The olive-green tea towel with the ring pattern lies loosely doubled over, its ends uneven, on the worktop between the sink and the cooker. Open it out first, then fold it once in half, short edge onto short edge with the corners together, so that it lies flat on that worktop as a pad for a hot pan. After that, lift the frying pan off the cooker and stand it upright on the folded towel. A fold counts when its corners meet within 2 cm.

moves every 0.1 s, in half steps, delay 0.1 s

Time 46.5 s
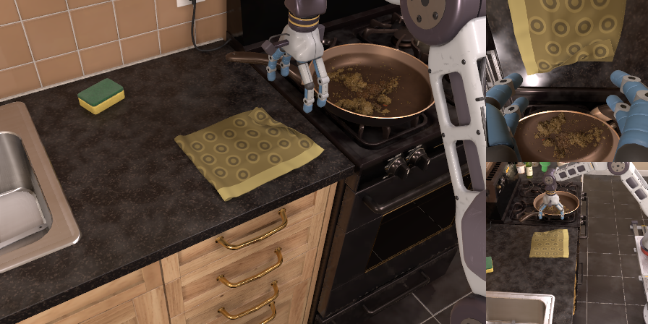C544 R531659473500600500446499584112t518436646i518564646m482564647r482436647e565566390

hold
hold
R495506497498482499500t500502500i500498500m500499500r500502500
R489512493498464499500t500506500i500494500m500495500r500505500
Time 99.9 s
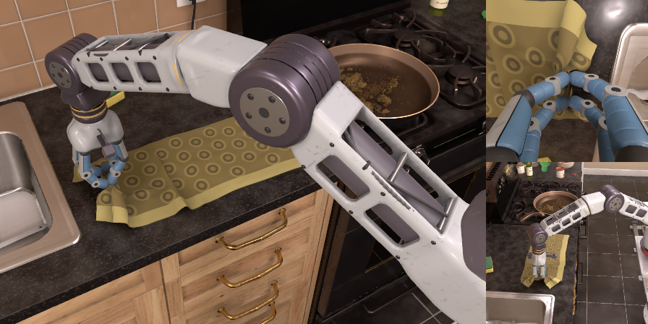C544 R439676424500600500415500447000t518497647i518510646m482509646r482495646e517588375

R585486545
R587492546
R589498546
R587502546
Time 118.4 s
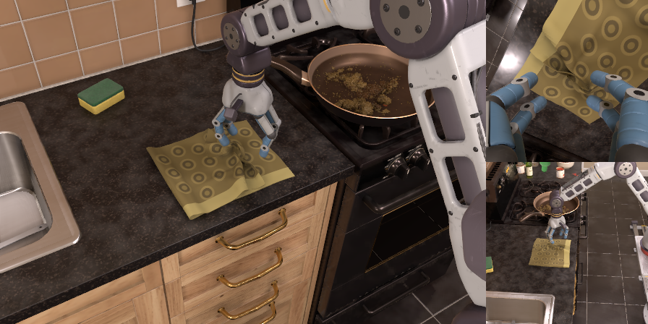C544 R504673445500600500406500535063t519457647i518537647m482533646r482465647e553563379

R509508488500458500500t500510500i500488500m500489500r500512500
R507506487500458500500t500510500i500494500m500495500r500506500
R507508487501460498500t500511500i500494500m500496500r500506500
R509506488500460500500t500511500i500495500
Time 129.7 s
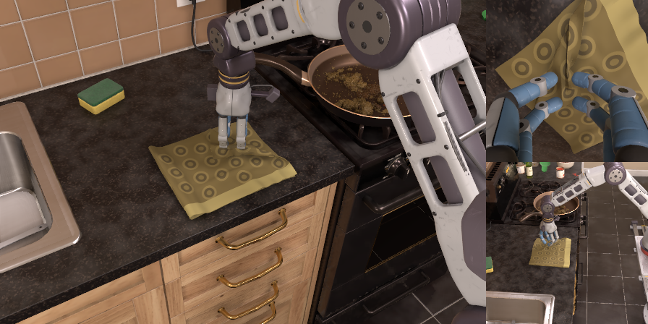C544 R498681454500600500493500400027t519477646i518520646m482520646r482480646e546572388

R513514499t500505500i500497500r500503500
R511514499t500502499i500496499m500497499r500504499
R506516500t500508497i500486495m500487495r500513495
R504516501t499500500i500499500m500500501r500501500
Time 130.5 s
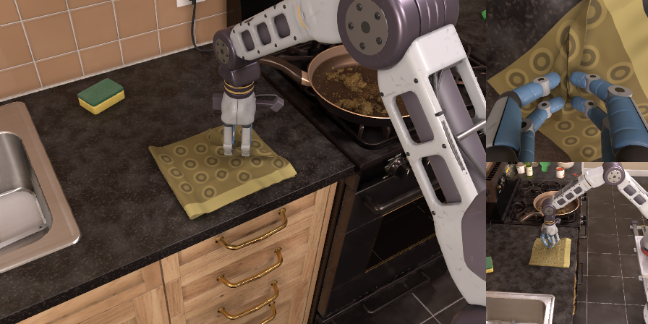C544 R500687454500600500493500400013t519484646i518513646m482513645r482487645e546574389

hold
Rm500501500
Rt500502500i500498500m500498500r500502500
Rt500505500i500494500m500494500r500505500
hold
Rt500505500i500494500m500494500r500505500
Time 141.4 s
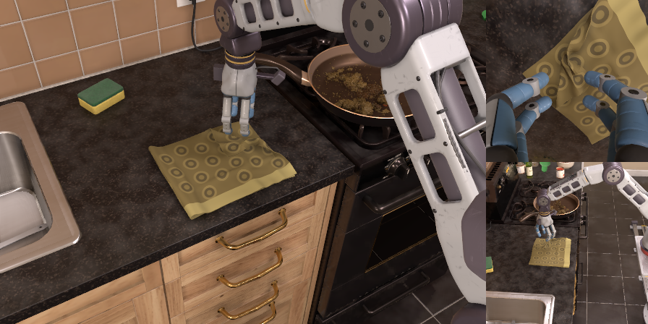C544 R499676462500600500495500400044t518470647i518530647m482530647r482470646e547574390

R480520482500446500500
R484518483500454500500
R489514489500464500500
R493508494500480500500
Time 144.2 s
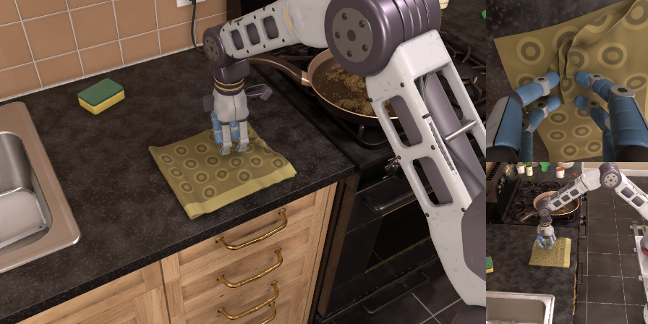C544 R495687458500600500529500404015t518485647i518516647m482516647r482484647e543578392

Rt500505500i500495500m500495500r500505500
Rt500505500i500494500m500495500r500505500
Rt500505500i500494500m500495500r500505500
Rt500505500i500494500m500495500r500505500
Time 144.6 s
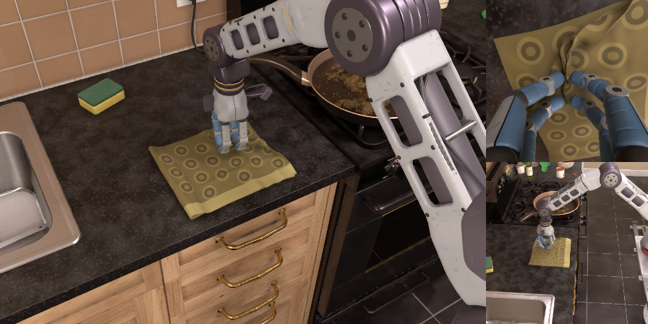C544 R495687458500600500529500404004t518490647i518511647m482511647r482489647e543578392

Rt500505500i500494500m500495500r500505500
Rt500506500i500493499m500494500r500505500
Rt500507499i500492498m500494499r500506499
Rt500503499i500496498m500492499r500507499
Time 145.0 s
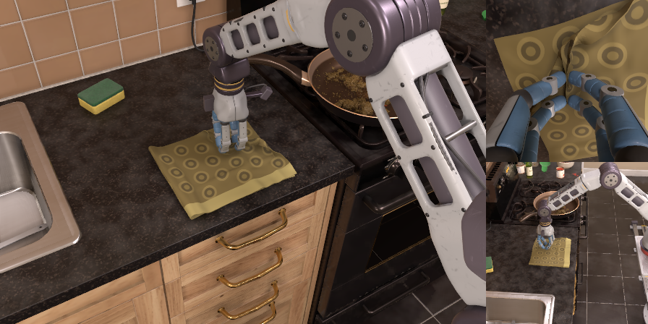C544 R495687458500600500529500404001t518493648i518509649m482508649r482491649e543578392

Rm500496499r500506499
Rt500518491i500476487m500477488r500522488
Rt500529483i500461474m500462473r500537474
Rt500536475i500452462m500453461r500546462
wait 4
R501492502500506500500
R503482505500510500500
R502478507500512500500
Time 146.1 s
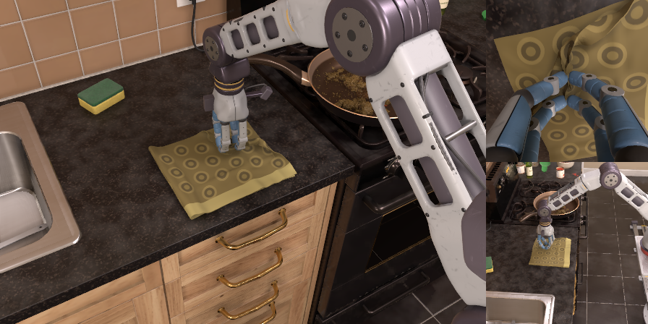C544 R495686458500600500527500404000t518494648i518509648m482506648r482493647e544577391

R500480508500512500500
R500488506
hold
R500500500
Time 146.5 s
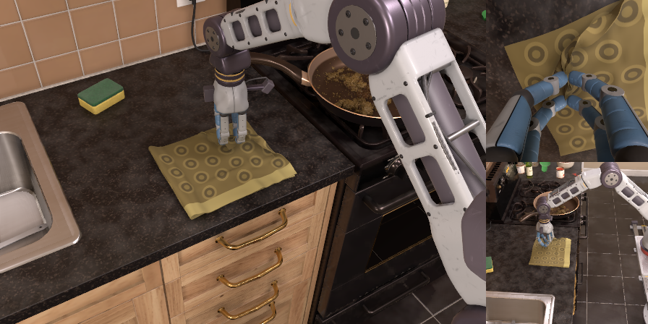C544 R496683460500600500521500402000t518494648i518509648m482507648r482493647e544577391

hold
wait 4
R503498505500512500500
R503498511500526500500
R506498516500534500500
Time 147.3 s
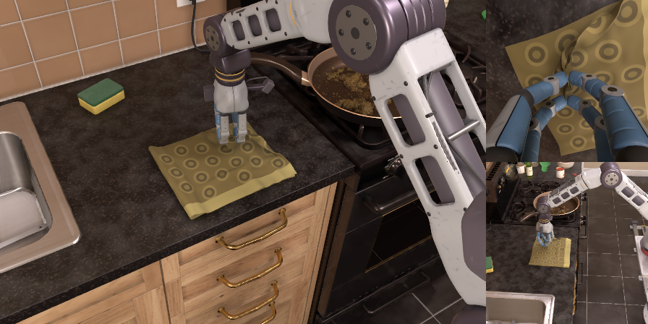C544 R496683460500600500518500402000t518494648i518509648m482507648r482493647e544577391

R506498516500534500500
R506496516500536500500
R506498516500536500500
R506498516500536500500
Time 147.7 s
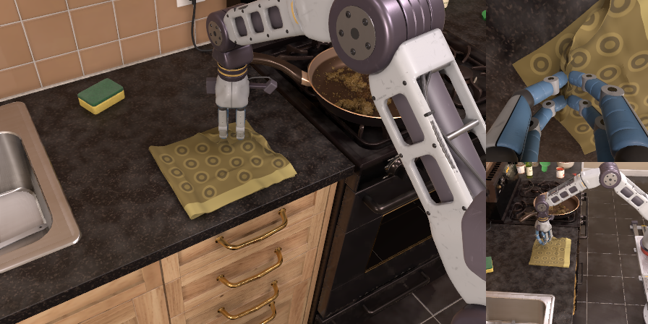C544 R497682463500600500494500400000t518494648i518509648m482507648r482493647e545578393

R506498518500536500500
R506500516500536500500
R508504517500536500500
R509504515500536500500
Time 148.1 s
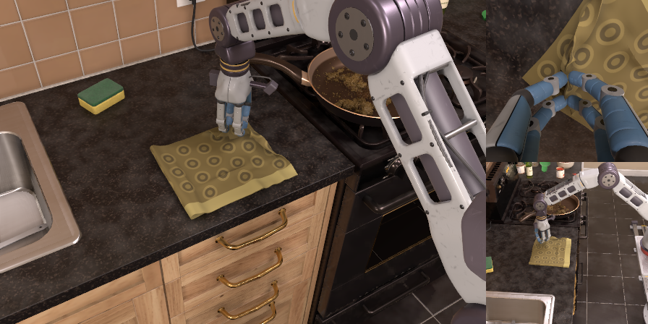C544 R498682467500600500465500406000t518494648i518509648m482507648r482493647e545580396

R508506517500536500500
R507506514500534500500
R509508515500534500500
R509508515502536501500
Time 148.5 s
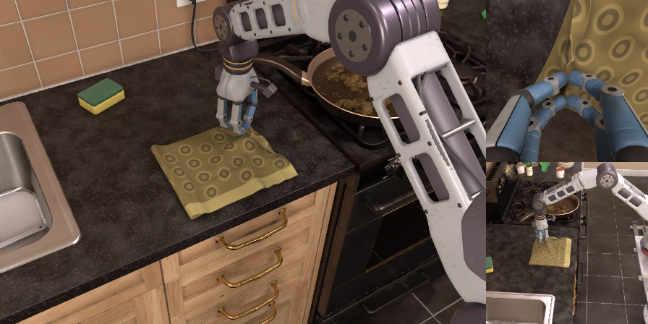C544 R500683470500600500443500418000t518494648i518509648m482507648r482493647e546582398

R508508517502536501500
R507508514500534500500
R507506512500530500500
R504504507500520500500
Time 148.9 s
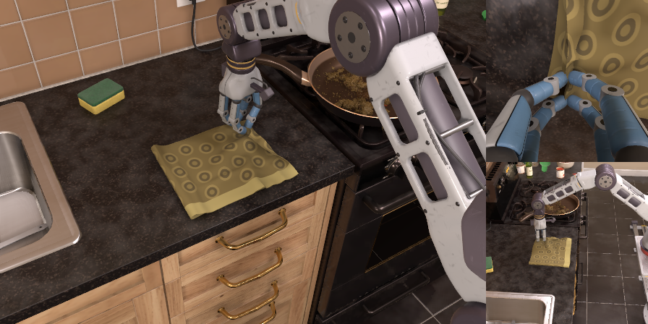C544 R502685473500600500425500434000t518494648i518509648m482507648r482493647e546584400

hold
hold
hold
R495506495500504500500
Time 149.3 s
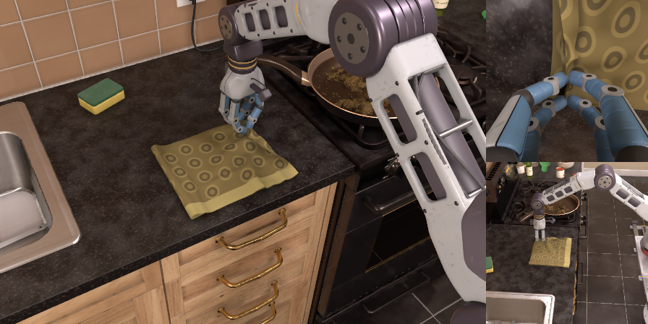C544 R502685474500600500421500439000t518494648i518509648m482507648r482493647e546584400

R492510492500506500500
R492508492500506500500
hold
hold
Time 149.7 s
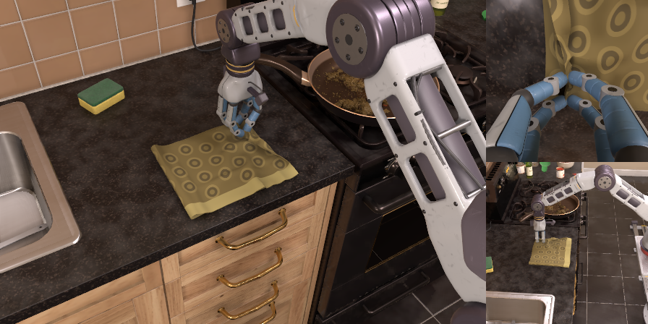C544 R501686472500600500419500442000t518494648i518509648m482506648r482492648e545584400

hold
Rm500455463
Rt501526483i500460472m500463473r500537473
Rt501493500i500495497m500498497r500502497
Rt501454502i500541502m500544502r500457502
Rt501446500i500556499m500558500r500445499
Rt500452498i500557498m500559498r500444497
Ri500529495m500530495r500471495
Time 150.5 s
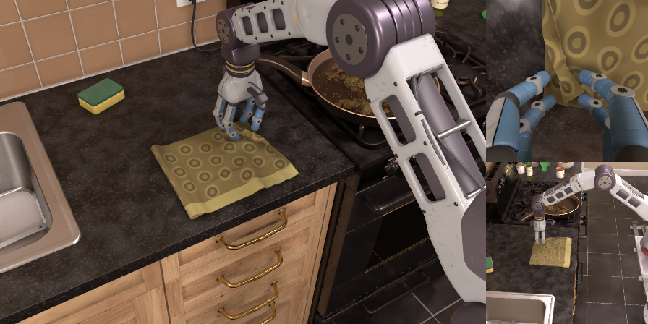C544 R501686472500600500419500442061t518458651i518536651m482536651r482463651e545584400

Rt500492498m500510497r500490498
Ri500501499m500500499r500499500
Rm500499500
Rr500501500
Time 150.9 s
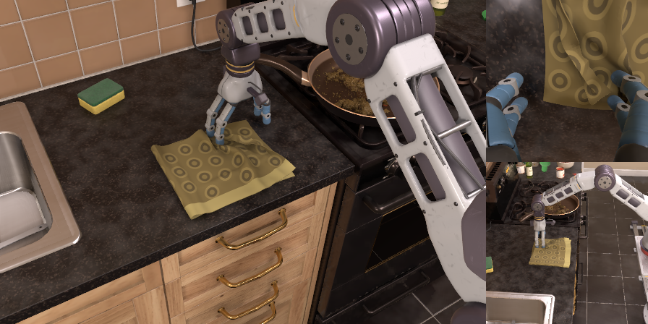C544 R501686472500600500419500442112t518436647i518564646m482565646r482435646e545584400

hold
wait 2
R500498500
R500496500
R500494500
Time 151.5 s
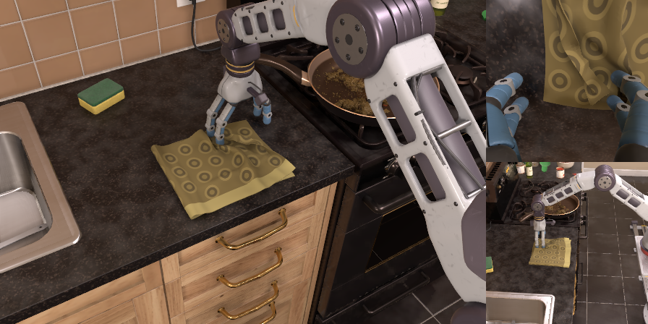C544 R501686472500600500419500442112t518435647i518564646m482564646r482436647e546584399

hold
R500496500
R500486500
R500472500
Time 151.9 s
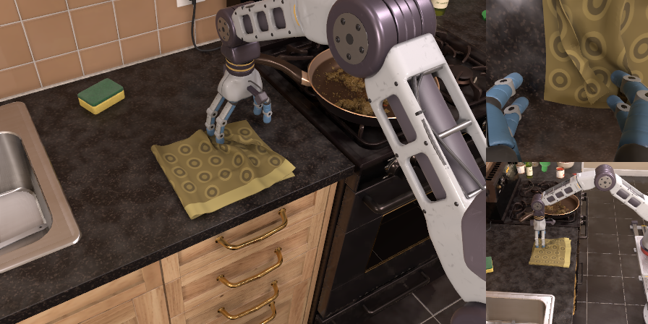C544 R501685472500600500419500442112t518435647i518564646m482564646r482436647e546583399

R499460498
R500454494
R497450481500504500500
R495446464500508500500
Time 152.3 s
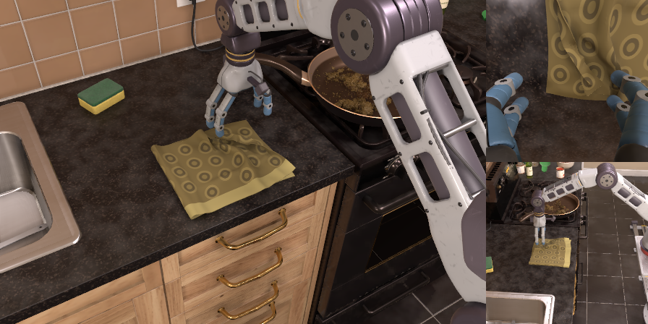C544 R501677471500600500419500442112t518435647i518564646m482564646r482436647e547579396

R495446449500510500500
R496446445500510500500
R496454451498510499500
R496464462498508499500
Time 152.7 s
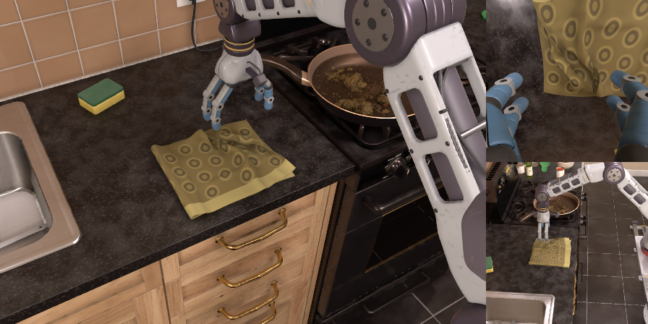C544 R500666461500600501415500448112t518435647i518564646m482564646r482436647e549570387

R498478477
R499490489500502500500
hold
hold
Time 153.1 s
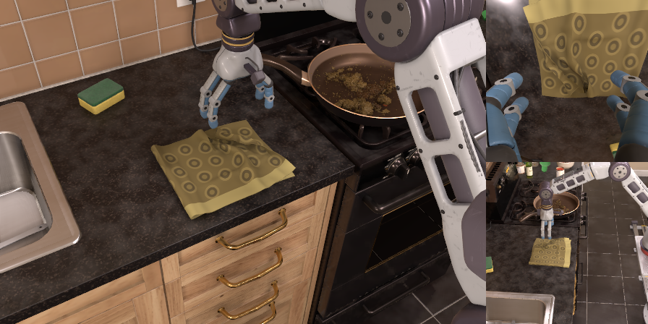C544 R499662457500600500413500450112t518435647i518564646m482564646r482436647e550568384

R499502502500498500500i500499500m500499500r500501500
R497508505500488500500t500504500i500495500m500495500r500504500
R493514513500476500500t500507500i500492500m500492500r500507500
R489522518500462500500t500510500i500490500m500489500r500510500
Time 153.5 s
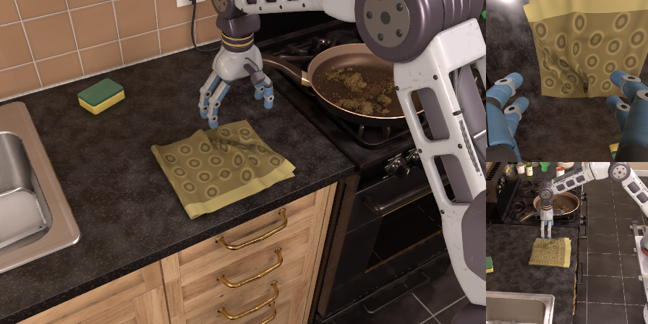C544 R499663458500600500415500448110t518436647i518562646m482563646r482437647e550568385

R488526522500454500500t500510500i500489500m500489500r500511500
R486530523500452500500i500494500m500494500r500511500
R486530523500452500500t500505500i500494500m500494500r500505500
R486530523500452500500t500505500i500495500m500495500r500505500
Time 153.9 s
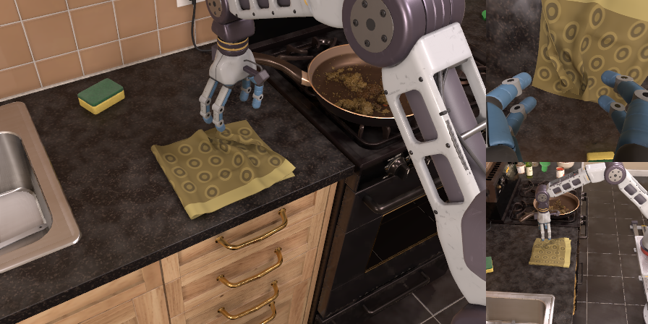C544 R497668462500600500434500425087t518448647i518551646m482551646r482449646e547573389

R488528524500452500500t500498500i500493500m500493500r500506500
R489524520500460500500t500511500i500476498m500476498r500525498
R492518514500470500500t500499500i500499500m500499500r500501500
R496510507500482500500t500503499r500495500
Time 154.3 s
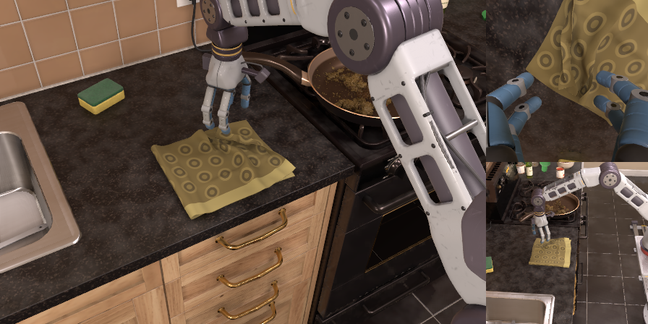C544 R494674467500600500464500407066t518454647i518536646m482536646r482464646e544580394

Rt500501500i500509501m500509501r500490501
R500500500t500501500i500506500m500506500r500494500
hold
hold
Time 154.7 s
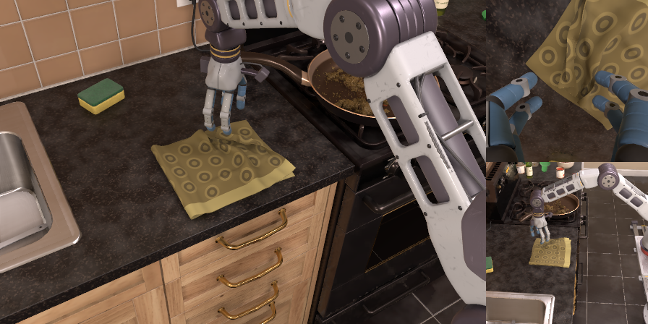C544 R493675467500600500469500405074t518455647i518545647m482545646r482455647e544580394

Rt500490500i500510500m500510500r500490500
Rt500472497i500528497m500528497r500471497
Rt500458489i500545489m500545489r500455489
Rt500456481i500546482m500545483r500454482
Rt500472484i500532484m500532484r500468484
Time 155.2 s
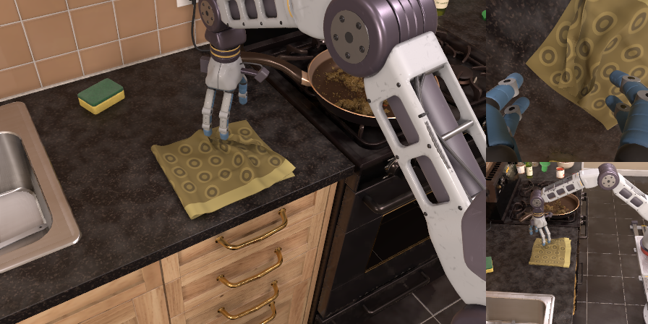C544 R493675467500600500469500405126t518421641i518579642m482579642r482421642e544580394

Rt500486490
Rt500490493
Rt500495495
Rt500498497
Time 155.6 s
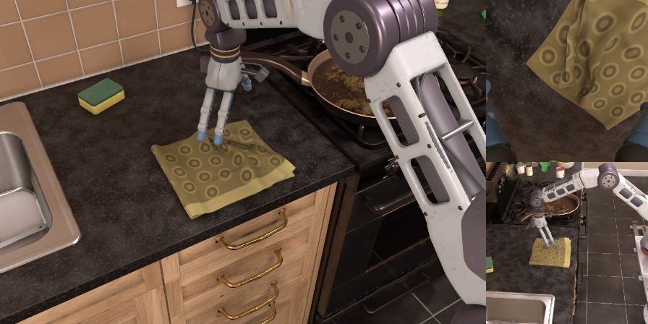C544 R493675467500600500469500405126t518400629i518602629m482602629r482397629e544580394

Ri500496504m500496504
Ri500486511m500487510
Ri500483512m500483512
Ri500483511m500483511
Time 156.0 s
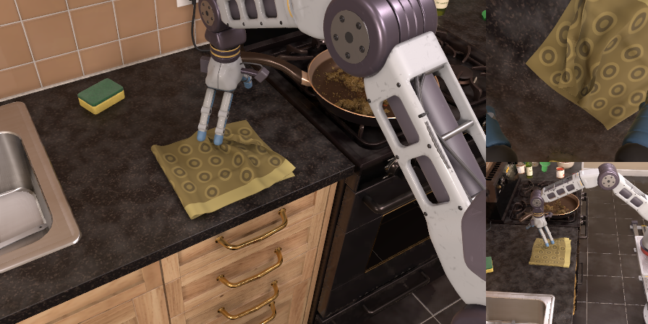C544 R493675467500600500469500405126t518399627i518595635m482595635r482397629e544580394

Ri500487507m500485508
Ri500489505m500488506
Ri500491504m500491504
Ri500493502m500493502
